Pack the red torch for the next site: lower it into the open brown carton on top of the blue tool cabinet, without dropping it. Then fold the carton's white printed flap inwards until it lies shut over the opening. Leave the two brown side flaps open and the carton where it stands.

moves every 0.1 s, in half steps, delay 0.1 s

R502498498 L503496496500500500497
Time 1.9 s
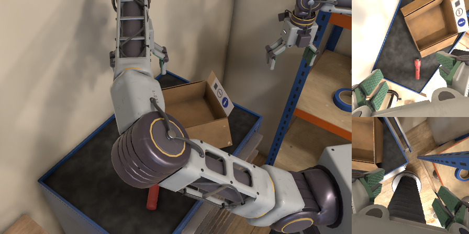C548 R589669462500600500599500517112e687616434 L477655434500600500599500516112e492615336

L506502489500502500500
L510512477500504500495
R505496497 L509522465500504500500
L511526457500506500495
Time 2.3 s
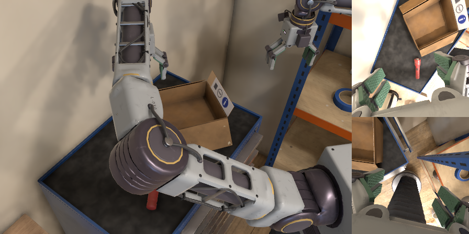C548 R589669463500600500599500517112e686616434 L478658431500600500599500515105e492617333

R503496496 L512530451500508500500
L512534449500508500494e488534458
L512540449500508500500e501516456
L514544448498508502494e515496454
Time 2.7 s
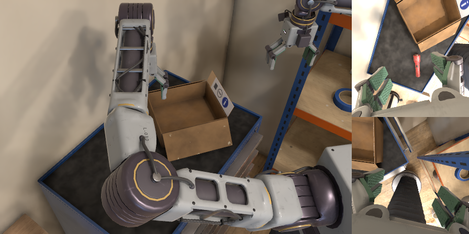C548 R589669462500600500599500517112e686616434 L480666421500600501600499509096e488625323

L515548446498508502500e515498454
L516552448498508500495e511508455
L514554452500508500500
L511556453500508500495
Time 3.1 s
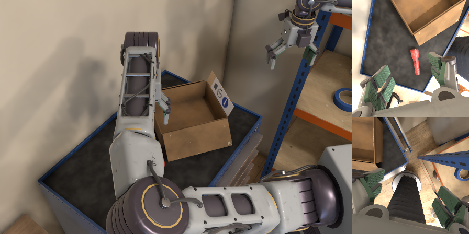C548 R589669462500600500599500517112e687616434 L483678410500600500600500503086e492625311

L511556455498508500500
L512558461498506500496
L511558465500506500500
L509556469500506500500
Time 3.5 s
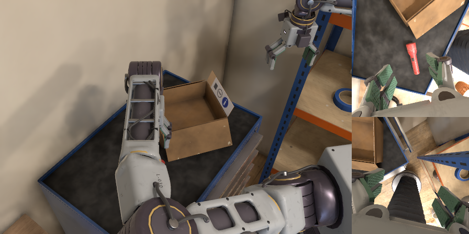C548 R589669462500600500599500517112e686616434 L485692401500600500600500497078e495627302

L508552473500506500500
L510550475500506500496
L508548477
L505546481500502502500
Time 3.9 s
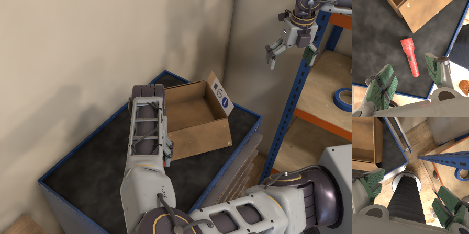C548 R589669462500600500599500517112e686616434 L486706395500600500600500493074e498627297

L506542485500504502500
L506538487
L504524490
L503506494
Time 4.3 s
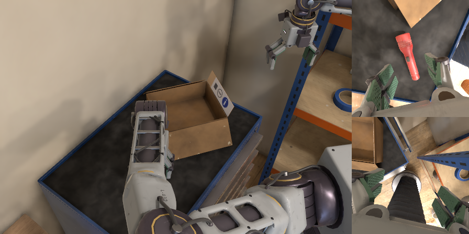C548 R589669462500600500599500517112e686616434 L487714393500600500600500491074e498627297

hold
hold
hold
hold
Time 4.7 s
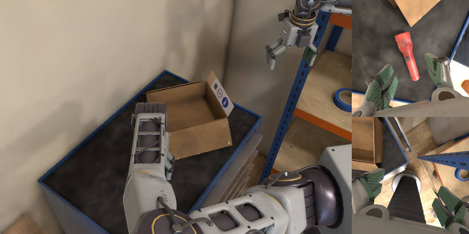C548 R589669462500600500599500517112e686616434 L487714393500600500600500491074e498627297

hold
L505494497
hold
hold
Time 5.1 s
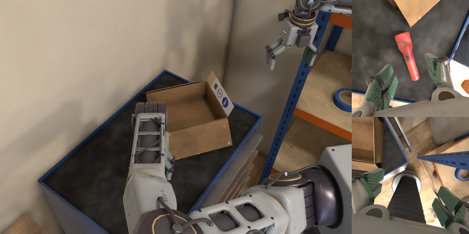C548 R589669462500600500599500517112e686616434 L487714393500600500600500491074e499627297

hold
L502508498500500500497
L500522498
L500530500
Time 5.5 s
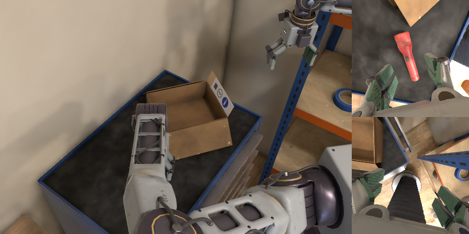C548 R589669462500600500599500517112e686616434 L487717393500600500600500491071e498627297

L500534500
L502538498
L502540498502500500497
L502540498
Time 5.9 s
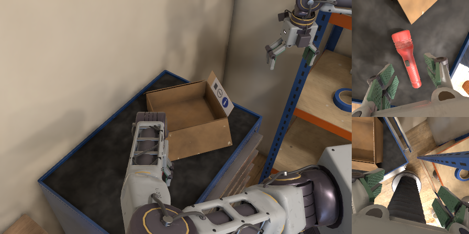C548 R589669462500600500599500517112e686616434 L487726393500600500600500491068e495628300

L502538498
L502530498
L500522498
L500510498
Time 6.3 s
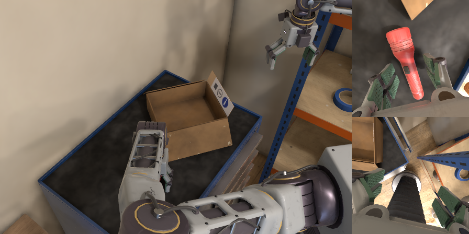C548 R589669462500600500599500517112e686616434 L486733393500600500600500491068e493629302

hold
hold
L504496499500500500460
L502496498500500500460
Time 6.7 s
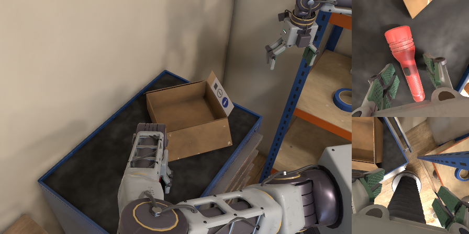C548 R589669462500600500599500517112e686616434 L486734393500600500600500491068e493630303

L502496498500500500460
L502496498500500500460
L502496498500500500460
hold
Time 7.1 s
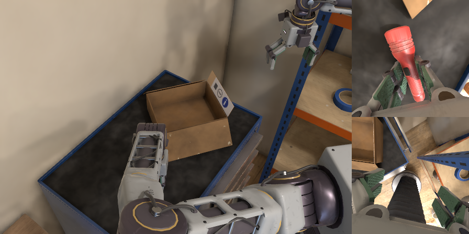C548 R589669462500600500599500517112e686616434 L486734393500600500600500491029e493630303

hold
hold
L502480498
L502462498
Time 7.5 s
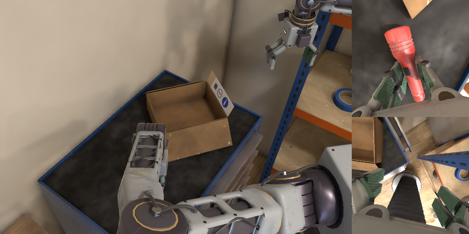C548 R589669462500600500599500517112e686616434 L486733393500600500600500491029e493630303

L504454499
L506454499
L504450501
L504448503
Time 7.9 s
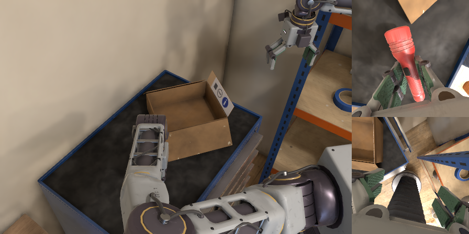C548 R589669462500600500599500517112e686616434 L487724393500600500600500491029e495628300

L503446507500502500500
L504446511
L508446524500504500500
L512446538500508500500
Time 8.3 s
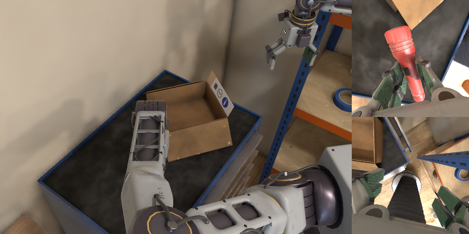C548 R589669462500600500599500517112e686616434 L487713395500600500599500490029e497628298

L518452553500510500500
L523462562500512500500e459524556
L524478565500514500500
L525490563502514500500
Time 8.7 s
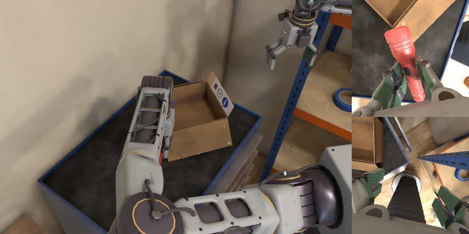C548 R589669462500600500599500517112e686616434 L491704408500600499598500481029e490631307

L523494560502512500500
L523494560502512500500
L519496549502512500500
L515496533502508500500
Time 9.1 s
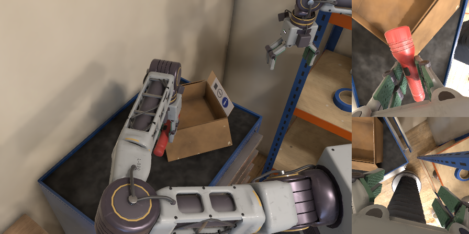C548 R589669462500600500599500517112e686616434 L495704423500600499596500471029e479646324

L514496525502506500500
L512496524502506500500
L512496524500506500500
L510496524500506500500
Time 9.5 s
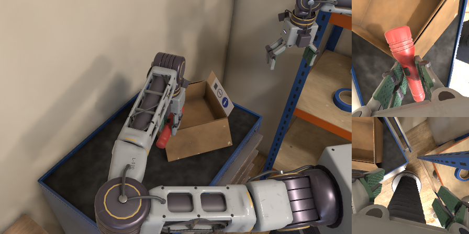C548 R589669462500600500599500517112e687616434 L498704429500600500594500466029e476661332

L510498526500506500500e497612558
L512496526500506500500e505590561
L514494528500506502500e507568558
L517494533502508502500
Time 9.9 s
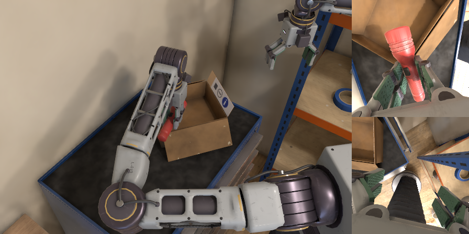C548 R589669462500600500599500517112e686616434 L499704436500600499593499462029e476679344

L520494544502510500500
L522496552500510500500e518538578
L522496556500510500500e516516569
L520496554502508500500e513504557
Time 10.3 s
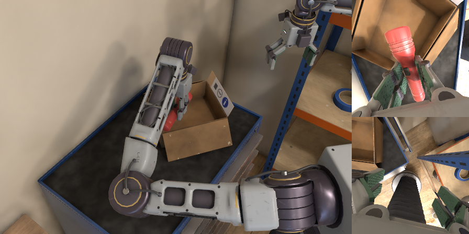C548 R589669463500600500599500517112e686616434 L503704447501600499589499455029e479687359

L517504547502506500500e511500544
L516512541502506500500e509496536
L513518536502504500500e508494530
L511522532502504500500e507494523
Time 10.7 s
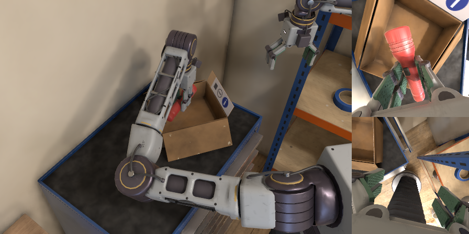C548 R589669462500600500599500517112e686616434 L506707456500600499587499451029e481686366

L510522528e505492519
L507518521502502500500e502490512
L504508511
hold
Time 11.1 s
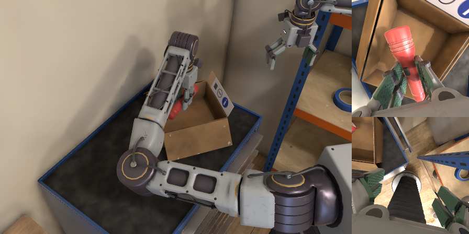C548 R589669463500600500599500517112e686616434 L507712463500600499586500450029e482684370

hold
hold
hold
L502496498
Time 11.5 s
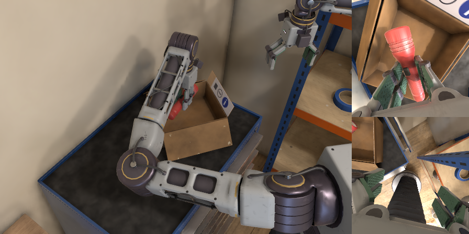C548 R589669462500600500599500517112e686616434 L507712463500600500586500450029e482684370

L502504500
L504512501
L504516499
L504518499
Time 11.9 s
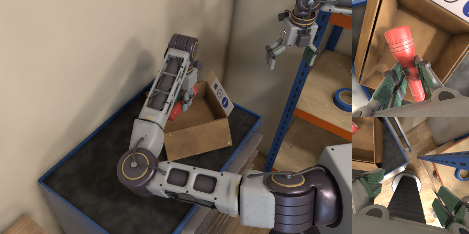C548 R589669462500600500599500517112e686616434 L507714463500600500586500450029e482685370

L502524498
L502528498
L502528498
L502528500
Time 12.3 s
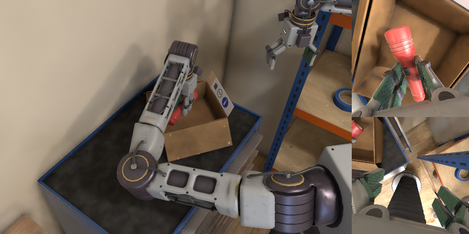C548 R589669462500600500599500517112e686616434 L508721463500600500586500450029e482686369

L502528500
L504528501
L504526501
L502524498
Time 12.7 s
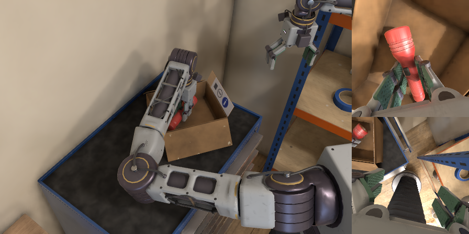C548 R589669462500600500599500517112e686616434 L508729464500600500586500450029e482688368

L500518498
L500512498
L502504498
hold
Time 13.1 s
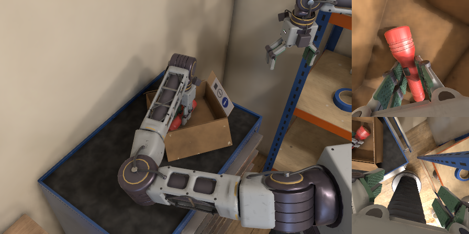C548 R589669462500600500599500517112e686616434 L507733464500600500586500450029e482690367

hold
L504498499500500500507
L504502499500500500515
L503502496500500500511
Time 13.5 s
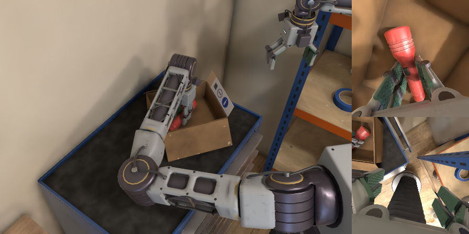C548 R589669462500600500599500517112e686616434 L507734464500600500586500450037e482690367

hold
hold
L502496498500500500518
hold
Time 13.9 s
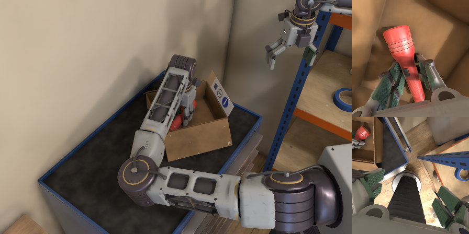C548 R589669462500600500599500517112e686616434 L507734464500600500586500450040e482690367

hold
hold
L502494498
L505482497
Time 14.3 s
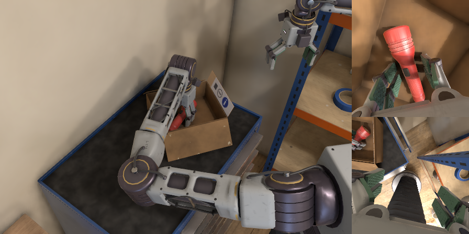C548 R589669462500600500599500517112e686616434 L507734464500600500586500450058e482690367

L505468497500500500503
L502458498
L500452498500500502505
L500448498
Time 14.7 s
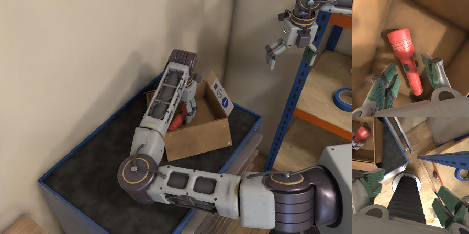C548 R589669462500600500599500517112e686616434 L507727464500600500586500450063e482689368

L502444500500500500504
L502440498
L501436494500502500506e500480512
L497436491e497476506
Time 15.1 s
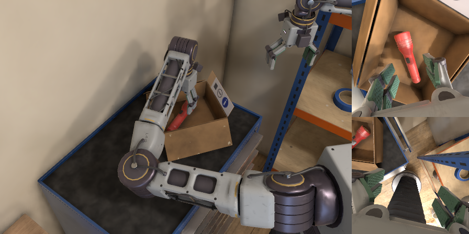C548 R589669462500600500599500517112e686616434 L507715464500600500586500450070e482686370

L492436489500502500509e497468508
L488438486500506500500e494466499
L482436483500508500510e493462495
L477440478500508500500e493470491
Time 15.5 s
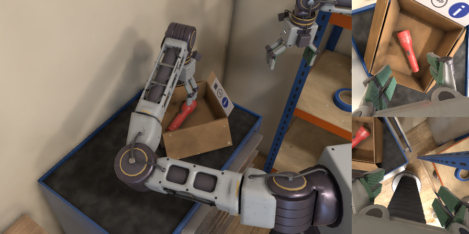C548 R589669462500600500599500517112e686616434 L505702461500600500585500447083e481679370

L474444474500510500511e494472489
L474448474500512500500e494478487
L474452474500512500510e496484489
L474456474500512500500e496484489
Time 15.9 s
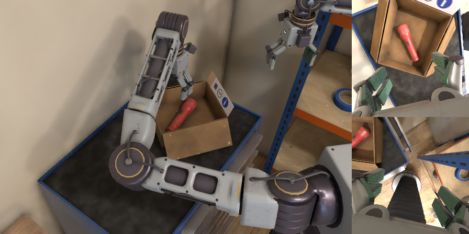C548 R589669462500600500599500517112e686616434 L498690456500600500580500440101e479672366

L474462474500510500508e494478485
L476468474500510502500e496482487
L481472479500508500500e496482489
L492484487500504500500e497488495
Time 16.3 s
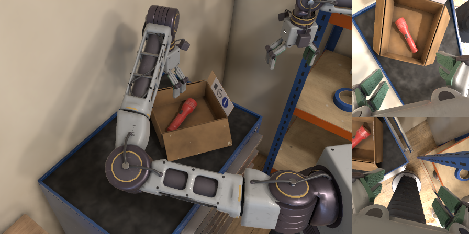C548 R589669462500600500599500517112e686616434 L492683451500600500575500433112e478668361

Le501496504
L502498498
hold
L504496501500498500486
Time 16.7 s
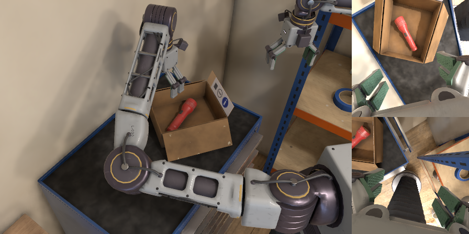C548 R589669462500600500599500517112e687616434 L491682450500600500574500433112e477667359

L511498506500490500500
L521500511500482500469
L530504517500476500500
L533504521500474500473
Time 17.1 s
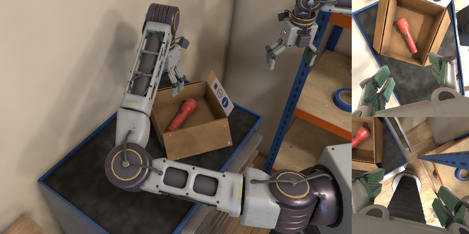C548 R589669462500600500599500517112e687615434 L494683452500600500580500440082e478667361

L535506522500472500500
L537506522500470500468e508500530
L541508523500468500500e508494530
Re494504501 L545508521500466500470e510490530
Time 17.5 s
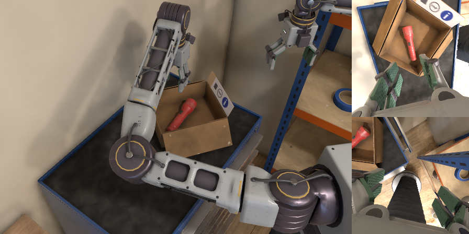C548 R589669462500600500599500517112e686616434 L503685458500600500593500463041e480667369

L549508524500466500500e512496530
L549508526502468500477e515500537
L551510526500470500500
L551512524500470500487
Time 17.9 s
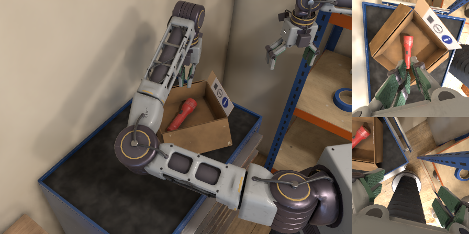C548 R589669462500600500599500517112e686616434 L513688464500600500599500487008e482666376

Re491504503 L553512522502472500500e515492533
L555510521502474500500e515488531
L558508519500476500500e519496535
L562510520500478500500e522502540
